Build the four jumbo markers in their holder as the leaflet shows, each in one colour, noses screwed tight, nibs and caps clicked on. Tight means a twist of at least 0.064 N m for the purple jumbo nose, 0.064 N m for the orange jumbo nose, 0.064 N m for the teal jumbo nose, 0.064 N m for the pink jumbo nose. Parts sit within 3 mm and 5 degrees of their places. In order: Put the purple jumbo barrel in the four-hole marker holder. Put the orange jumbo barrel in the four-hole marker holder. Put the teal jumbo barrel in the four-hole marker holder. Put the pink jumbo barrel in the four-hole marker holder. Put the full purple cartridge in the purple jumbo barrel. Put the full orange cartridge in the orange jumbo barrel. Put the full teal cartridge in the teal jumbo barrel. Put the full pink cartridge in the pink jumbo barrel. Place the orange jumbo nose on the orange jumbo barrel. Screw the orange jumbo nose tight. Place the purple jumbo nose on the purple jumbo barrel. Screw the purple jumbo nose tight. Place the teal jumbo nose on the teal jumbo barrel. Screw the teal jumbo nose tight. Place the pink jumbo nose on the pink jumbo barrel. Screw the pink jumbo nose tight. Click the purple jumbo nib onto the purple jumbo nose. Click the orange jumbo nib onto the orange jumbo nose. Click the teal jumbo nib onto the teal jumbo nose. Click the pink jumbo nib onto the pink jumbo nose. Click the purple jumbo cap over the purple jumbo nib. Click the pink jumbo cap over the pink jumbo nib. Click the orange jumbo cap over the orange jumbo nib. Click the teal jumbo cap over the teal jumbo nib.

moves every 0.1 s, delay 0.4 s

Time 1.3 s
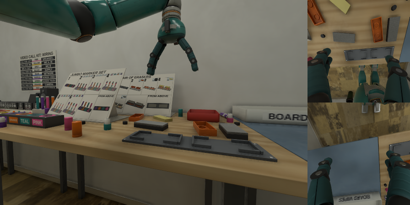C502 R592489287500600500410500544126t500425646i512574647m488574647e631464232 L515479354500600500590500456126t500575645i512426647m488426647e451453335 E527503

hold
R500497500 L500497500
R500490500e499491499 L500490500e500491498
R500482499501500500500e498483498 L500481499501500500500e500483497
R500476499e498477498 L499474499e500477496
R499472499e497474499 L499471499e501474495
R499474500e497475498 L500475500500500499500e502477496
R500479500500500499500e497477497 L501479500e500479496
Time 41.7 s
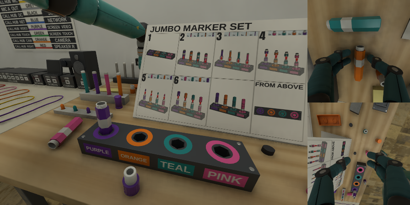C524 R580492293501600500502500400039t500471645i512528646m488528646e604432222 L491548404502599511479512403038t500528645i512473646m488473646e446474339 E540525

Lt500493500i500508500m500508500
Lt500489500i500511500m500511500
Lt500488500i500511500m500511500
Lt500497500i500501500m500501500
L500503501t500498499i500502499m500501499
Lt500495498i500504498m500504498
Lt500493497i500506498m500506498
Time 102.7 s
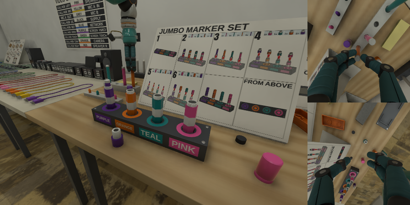C524 R580492293501600500502500400039t500471645i512528646m488528646e604432222 L477523391500600500489500599008t500512646i512488647m488486647e433447334 E540525

L500497500i500503498
L500492500
L501487501t500494497
L500483500m500508497
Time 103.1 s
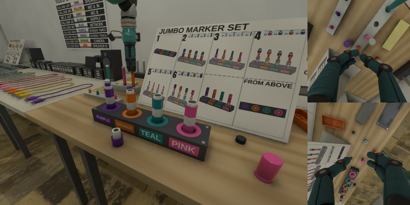C524 R580492293501600500502500400039t500471645i512528646m488528646e604432222 L477523391500600500489500599004t500511646i512492647m488487647e433447334 E540525

L500478496500501500500
L501473492500503500500
L503470483500506501500
L506469473500508501500
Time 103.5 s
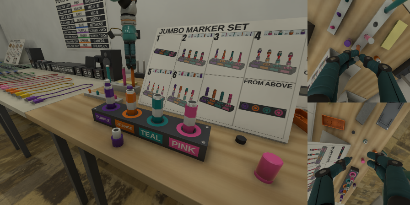C524 R580492293501600500502500400039t500471645i512528646m488528646e604432222 L477520391500600500489500599002t500509645i512493646m488487647e432446334 E540525

L508472464500510500500
L508477458499510500500
L507482455499510500500t500493497i500503499
L506485454499510500500t500492497i500504499m500509497
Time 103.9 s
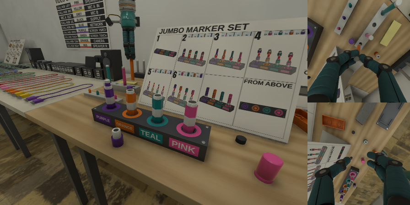C524 R580492293501600500502500400039t500471645i512528646m488528646e604432222 L478509387500600500494500600002t500509645i512493646m488487647e429441332 E540525

L506487452499509500500t500491496i500504498m500510496e485493490
L508488451499509500500
L509489450499510500500
L508491451499510500500
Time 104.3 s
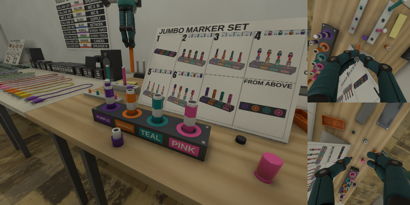C524 R580492293500600500502500400039t500471645i512528646m488528646e604432222 L481498370500600500509500600002t500509645i512493646m488487647e420437327 E540525

L507493452499510500500
L505496451499510500500
L504501458499508500500
L503506473499505500500
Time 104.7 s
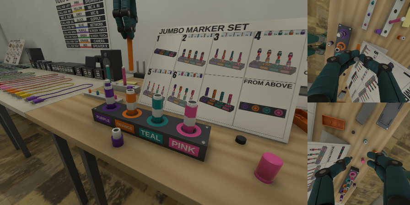C524 R580492293500600500502500400039t500471645i512528646m488528646e604432222 L485493348500600500523500597001t500508645i512494645m488487647e414435323 E540525

L502508487499503500500i500501500m500511496
L501509495499502500500
L500508499
L500506500
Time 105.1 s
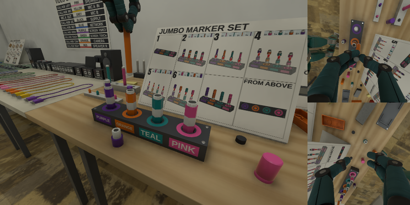C524 R580492293501600500502500400039t500471645i512528646m488528646e604432222 L487491328500600501537500593001t500508645i512494645m488487647e413434322 E540525

L499504500
hold
hold
hold
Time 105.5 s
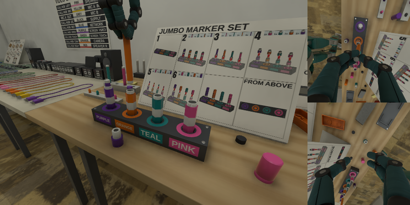C524 R580492293501600500502500400039t500471645i512528646m488528646e604432222 L487495324500600500540500592001t500508645i512494646m488487647e413435322 E540525

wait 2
L500501501499500500500
L500501502497500500500
L500501502496500500500
L500502501497500500500
L500502501498500500500
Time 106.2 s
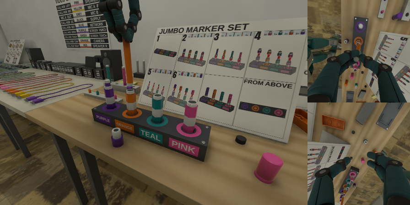C524 R580492293501600500502500400039t500471645i512528646m488528646e604432222 L487496324500600500540500592001t500508645i512494646m488487647e413435322 E540525

L500502501498500500500
L500503500
L501502500499500499500
L500502500
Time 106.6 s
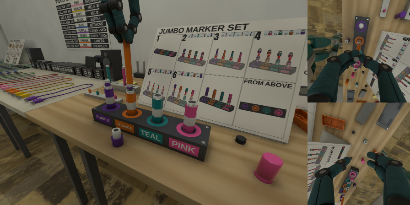C524 R580492293501600500502500400039t500471645i512528646m488528646e604432222 L487497325500600495540505592001t500508645i512494646m488487647e413435323 E540525

L499503500
L499504499
L500505499
L501505500i500501500m500512495
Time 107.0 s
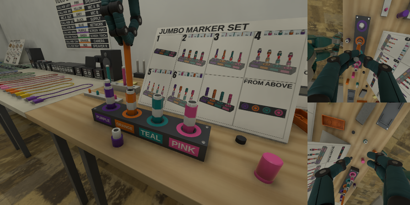C524 R580492293501600500502500400039t500471645i512528646m488528646e604432222 L487498325500600493540506591001t500508645i512494646m488487647e413436323 E540525

L500500500
Lm500510496
hold
hold
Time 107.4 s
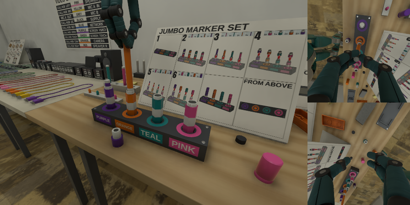C524 R580492293501600500502500400039t500471645i512528646m488528646e604432222 L487499325501600493540506591001t500508645i512494646m488487647e412436323 E540525

L500500500m500512495
hold
hold
L500498501
L500497501
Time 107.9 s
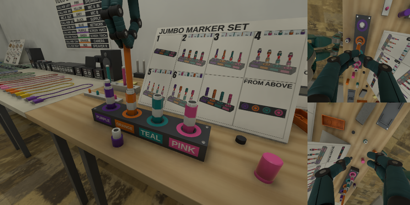C524 R580492293501600500502500400039t500471645i512528646m488528646e604432222 L487499325501600493540506591001t500508645i512494646m488487646e413436323 E540525

hold
hold
hold
hold
hold
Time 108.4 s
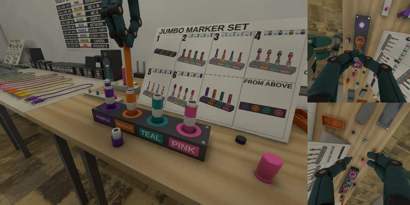C524 R580492293501600500502500400039t500471645i512528646m488528646e604432222 L487498325501600493540506591001t500508645i512494646m488487646e413436323 E540525

L500500500500500501500
L500500500501500502500
L501500500502500501500
L501500500502500501500
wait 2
L500501500
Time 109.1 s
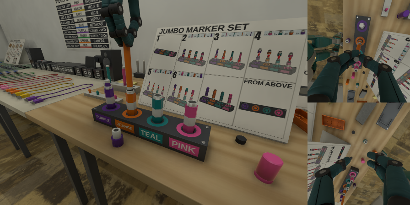C524 R580492293501600500502500400039t500471645i512528646m488528646e604432222 L487498325499600493540507592001t500508645i512494646m488487646e413436323 E540525

L499503499
L499505499
L500506500
L500505500
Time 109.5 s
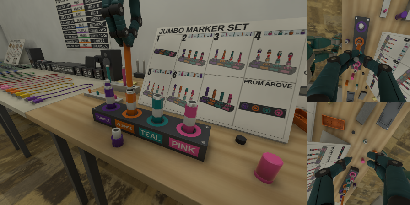C524 R580492293501600500502500400039t500471645i512528646m488528646e604432222 L487498325498600495540505592001t500508645i512494646m488487646e414436323 E540525

hold
hold
hold
L499509501
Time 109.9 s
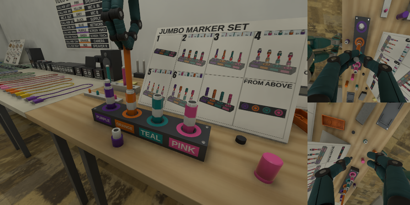C524 R580492293501600500502500400039t500471645i512528646m488528646e604432222 L487500325498600495540505592001t500508645i512494646m488487646e414436323 E540525

L499518502
L499521501
L500521500
L501521499
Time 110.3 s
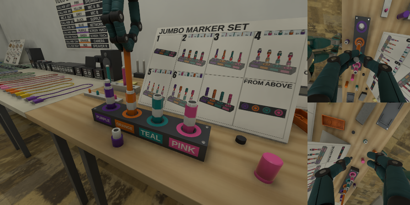C524 R580492293501600500502500400039t500471645i512528646m488528646e604432222 L487501325498600495540505592001t500508645i512494646m488487646e414436323 E540525

L501521499
L501522500
L501521501
L501517501
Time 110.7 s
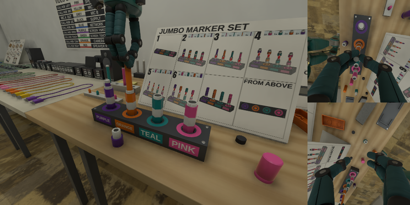C524 R580492293501600500502500400039t500471645i512528646m488528646e604432222 L487510325498600495540505592001t500508645i512494646m488487646e414438325 E540525

L501512501
L500506501
hold
hold
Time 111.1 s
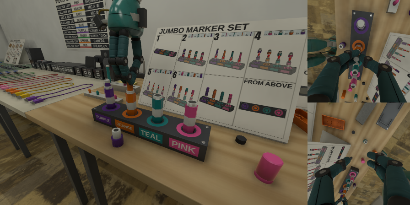C524 R580492293501600500502500400039t500471645i512528646m488528646e604432222 L487520325498600495540506592001t500508645i512494646m488487646e416440326 E540525

hold
L500499500t500496499m500506498
L500498500t500499500i500501500m500501500
L500492500t500501500i500498500m500498500
L499485501t500503500i500497500m500497500
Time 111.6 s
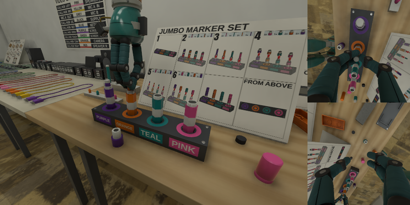C524 R580492293501600500502500400039t500471645i512528646m488528646e604432222 L487522326498600495540505592001t500508645i512494646m488487646e417441327 E540525

L497481506501499500500t500504500i500495500m500497500e493492494
L493480513501498500500t500509500i500488501m500493500e491494493
L487480526500497500500t500513500i500481500m500487499
L481482540501496500500i500486500m500491498
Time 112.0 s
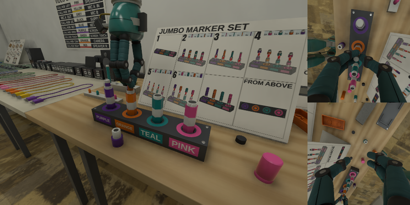C524 R580492293501600500502500400039t500471645i512528646m488528646e604432222 L487519326498600495540505592003t500510645i512493646m488485647e417441327 E540525

L478487546501496500500i500493500m500496499
L477492548501496501500t500503500m500502500
L476495548501496501500m500506500
L475497549501496500500
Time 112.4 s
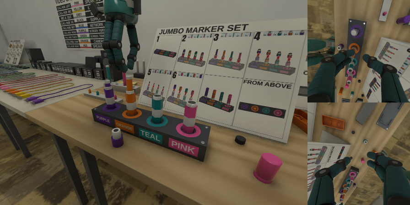C524 R580492293500600500502500400039t500471645i512528646m488528646e604432222 L483511334499600496536504593027t500520646i512480646m488473647e412439324 E540525

L473501549502496500500
L473504549502496500500
L474503549502496500500
L474502548502496500500e512499507
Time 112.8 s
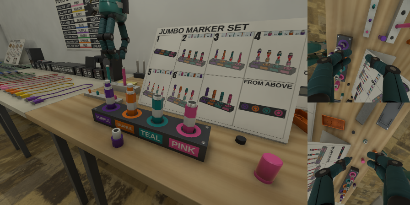C524 R580492293501600500502500400039t500471645i512528646m488528646e604432222 L473507355499600496531504595033t500525646i512476646m488474646e408441322 E540525

L475504547501496500500
L476505546502496500500
L475508545502496500500
L476508543502496500500
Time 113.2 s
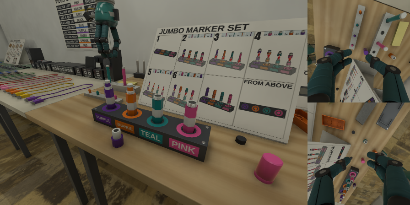C524 R580492293501600500502500400039t500471645i512528646m488528646e604432222 L461508377500600498525502597032t500525646i512476646m488476646e409443323 E540525

L480511537501497500500
L485513529501498500500
L492512517501498501500
L497509507
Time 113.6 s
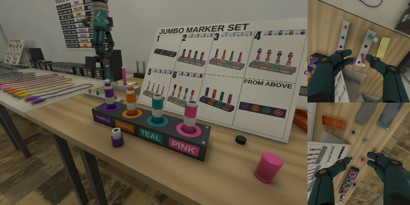C524 R580492293501600500502500400039t500471645i512528646m488528646e604432222 L449511397500600499519501598032t500525646i512476646m488476646e418444328 E540525

L501506502
L502505501501500500500
hold
hold
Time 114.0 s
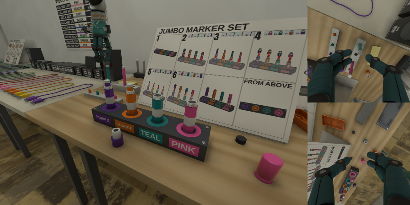C524 R580492293501600500502500400039t500471645i512528646m488528646e604432222 L444516407500600500515500599032t500525646i512476646m488476646e429451334 E540525

hold
hold
hold
L500503502
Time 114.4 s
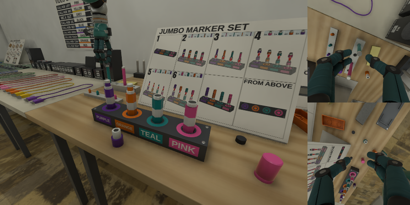C524 R580492293501600500502500400039t500471645i512528646m488528646e604432222 L444517408500600501515499599032t500525646i512476646m488476646e429452335 E540525

L501507504
L502511503499500500500
L502512501
L501509500
L500506500
L500503500
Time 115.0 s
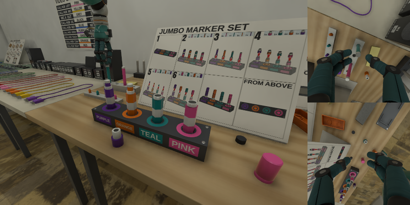C524 R580492293501600500502500400039t500471645i512528646m488528646e604432222 L444519409500600500515500599032t500525646i512476646m488476646e431453335 E540525

hold
hold
L500500500
hold
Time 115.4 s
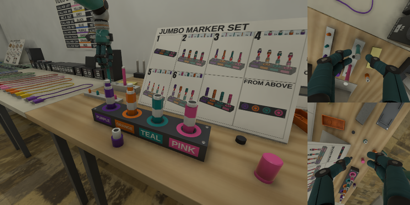C524 R580492293501600500502500400039t500471645i512528646m488528646e604432222 L445523409500600500515500599032t500525646i512476646m488476646e432455336 E540525

hold
Lt500495500i500505500m500504500
hold
Lt500495500i500505500m500504500
Lt500495500i500505500m500504500
Lt500495500i500505500m500504500
Lt500495500i500505500m500504500
Lt500495500i500505500m500504500
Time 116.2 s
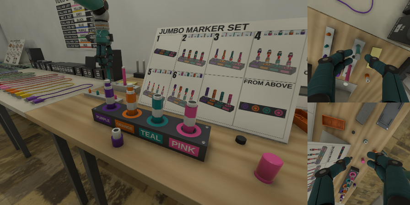C524 R580492293501600500502500400039t500471645i512528646m488528646e604432222 L445523409500600500515500599026t500522646i512479647m488479646e432455336 E540525

Lt500495500i500505500m500504500
Lt500495500i500505500m500504500
Lt500495500i500505500m500504500
Lt500500499i500500499m500504501
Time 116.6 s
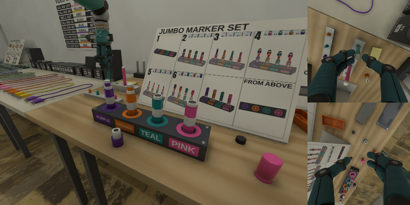C524 R580492293501600500502500400039t500471645i512528646m488528646e604432222 L445523409500600500515500599015t500516646i512484647m488483646e432455336 E540525

Lt500501499i500500499m500504500
L500497500t500496499i500504499m500501500
L501492500t500491497i500507498m500501498
L501485500t500490497i500507498m500502498
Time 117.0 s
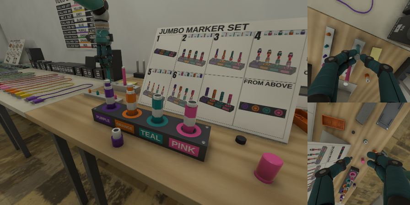C524 R580492293501600500502500400039t500471645i512528646m488528646e604432222 L445523409500600500515500599006t500511646i512488647m488488646e432455336 E540525

L500480500t500492497m500504498
L500480498
L502484495i500508497m500505498
L508485486
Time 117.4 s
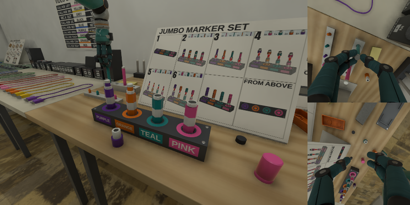C524 R580492293501600500502500400039t500471645i512528646m488528646e604432222 L445521409500600500515500599004t500510646i512489647m488489647e432455336 E540525

L516483473
L521481464e470478483
L524483460e474482484
L526485458t500492496i500509497m500505498
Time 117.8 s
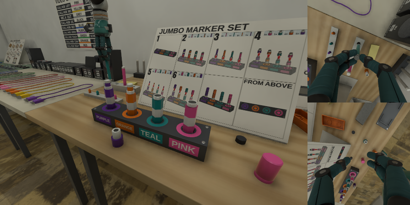C524 R580492293501600500502500400039t500471645i512528646m488528646e604432222 L445513408500600500515500599003t500509645i512489647m488489646e430451335 E540525

L528487456t500491496m500506498
L529489454i500510496
L529489456
L529489457
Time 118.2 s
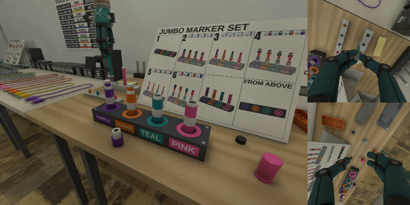C524 R580492293501600500502500400039t500471645i512528646m488528646e604432222 L454506394500600501515499599003t500509645i512489647m488489646e418442328 E540525

L529489457
L529490457
L528491457
L528490457t500494498i500507498m500503499e508490500
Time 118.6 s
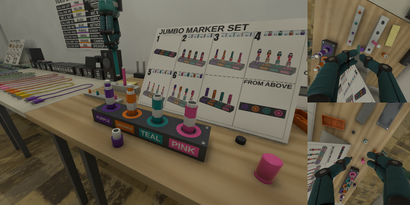C524 R580492293500600500502500400039t500471645i512528646m488528646e604432222 L466501374500600501515499599003t500509645i512489647m488490646e411440324 E540525

L528490456
L528490455t500493497i500508497m500504498
L528493456t500491496i500509496m500505498
L528495456t500492497i500508497
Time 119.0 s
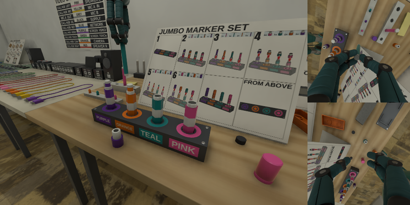C524 R580492293501600500502500400039t500471645i512528646m488528646e604432222 L479496355500600501515499599003t500509645i512489647m488490646e412438323 E540525

L528497456t500492496
L526500460t500491496i500509497e526487504
L520504469i500509496m500506498e522488502
L513507479t500492496m500505498
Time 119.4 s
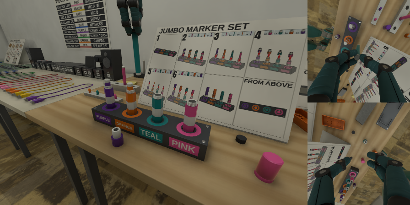C524 R580491293501600500502500400039t500471645i512528646m488528646e604432222 L492492336500600500515500599003t500509645i512489647m488490646e418433324 E540525

L507509489t500493497i500508497m500504498
L502508496t500494498i500507498
L500507499m500503499
L499505500i500507497
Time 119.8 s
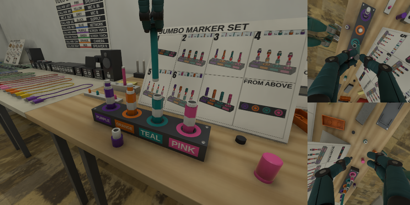C524 R580492293501600500502500400039t500471645i512528646m488528646e604432222 L502492319499600500515500599003t500509645i512489647m488489646e428428326 E540525

hold
hold
hold
hold
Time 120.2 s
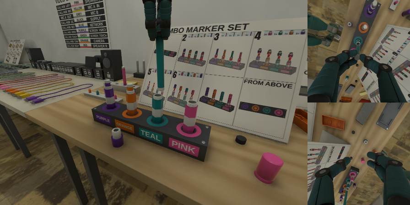C524 R580492293501600500502500400039t500471645i512528646m488528646e604432222 L504495316500600500515500599003t500510646i512489647m488489646e431428327 E540525

hold
Lt500492496m500505498
L500501502499500501500
L500501502498500502500i500508497
L500501502498500502500t500493497
L500501501498500502500
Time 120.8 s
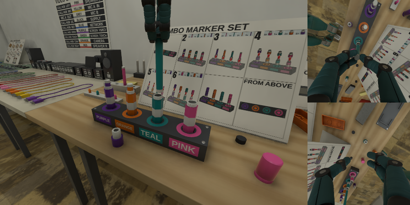C524 R580492293501600500502500400039t500471645i512528646m488528646e604432222 L504496316500600500515500599003t500510646i512489647m488489646e431428327 E540525

L501501501
hold
hold
L500501500
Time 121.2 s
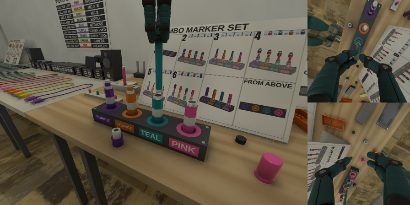C524 R580492293501600500502500400039t500471645i512528646m488528646e604432222 L504496317498600498515503599003t500509645i512489647m488489646e432428327 E540525

L500503500
L500504500t500494498i500507497m500504499
L499505500
L499505500
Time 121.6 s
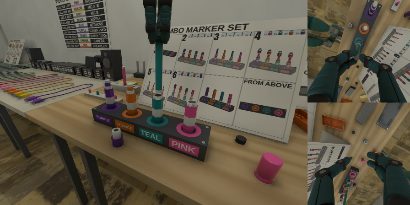C524 R580492293501600500502500400039t500471645i512528646m488528646e604432222 L504497317497600497515504599003t500509645i512489647m488489646e433429328 E540525

L500504501
L500503500
hold
hold
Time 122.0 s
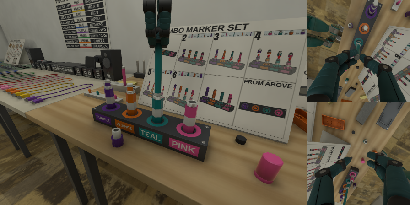C524 R580492293501600500502500400039t500471645i512528646m488528646e604432222 L504499317497600497515504599003t500510646i512489647m488489646e433429328 E540525

hold
L500510501
L499520501
L499524500
L500523500
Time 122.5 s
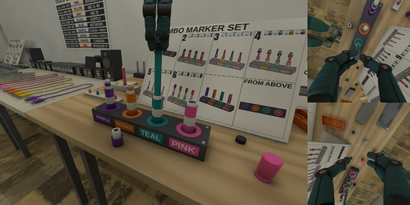C524 R580492293501600500502500400039t500471645i512528646m488528646e604432222 L504500317497600497515504599003t500510646i512489647m488489646e433430328 E540525

L499523500
L498523500
L499523500e505505503
L500521499e507505503
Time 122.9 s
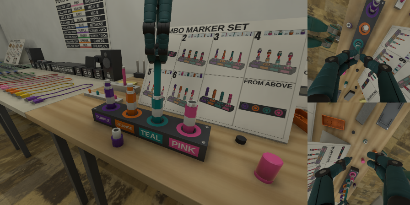C524 R580492293501600500502500400039t500471645i512528646m488528646e604432222 L504507317497600497515504599003t500510646i512489647m488489646e434432329 E540525

L501516499e506505503
L501511500e504503502
hold
L500502500
